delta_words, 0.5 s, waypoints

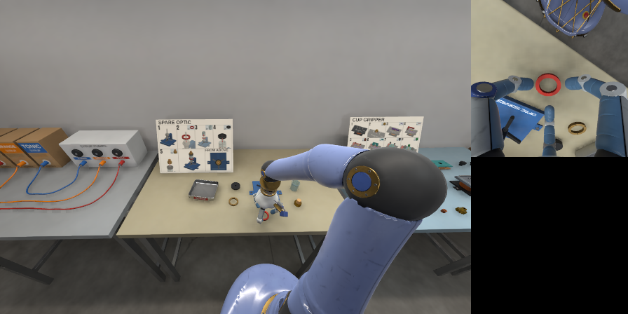R 123 617 381, 0 100 0, -100 0 -4, 56, tips 0 -36 137, 31 17 138, -31 18 138. Base. Camera 1492, 0 63 78, 100 0 0

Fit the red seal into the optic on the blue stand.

R right 1 down 20 away 2 tipaway 0 open 1t500500500i500501500m500500500 B500500500
